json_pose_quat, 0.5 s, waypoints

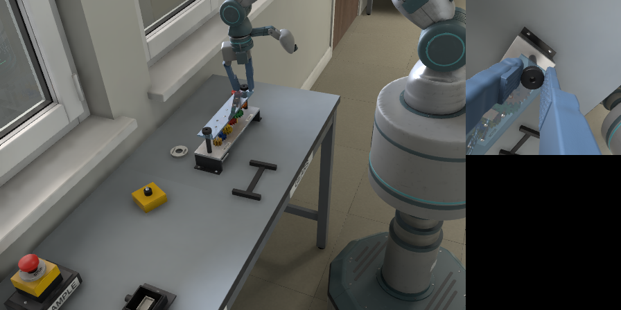R 538 175 131, -6 -6 -100, -77 -63 9, 26. Base. Camera -342 1108 858, 57 -55 -61, -73 -68 -8
{"arm": {"position": [0.538, 0.175, 0.131], "rotation": [0.041, 0.902, -0.430, -0.012], "gripper": 0.026}, "base": [0.000, 0.000, 0.000]}

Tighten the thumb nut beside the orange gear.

{"arm": {"position": [0.535, 0.189, 0.133], "rotation": [0.021, 0.524, -0.851, -0.036], "gripper": 0.000}}
